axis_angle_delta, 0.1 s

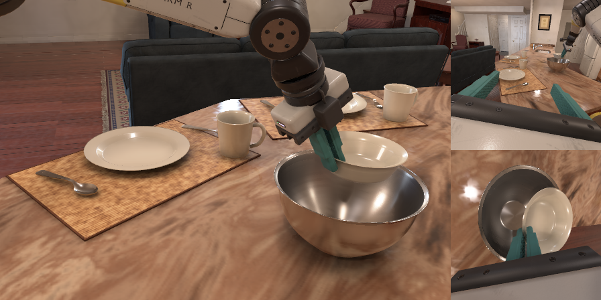R 286 -826 182, 15 -48 -86, 25 -83 50, 7. L 480 30 273, 22 -97 -11, -96 -20 -17, 110. Camera -278 -491 497, 87 -24 -43, -25 -97 2

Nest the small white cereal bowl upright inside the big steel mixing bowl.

right position: 0.4 0.2 -2.0; rotation: 0.95 0.32 0.01 2.0; gripper: 0.0
left rotation: -0.71 -0.69 -0.09 0.1
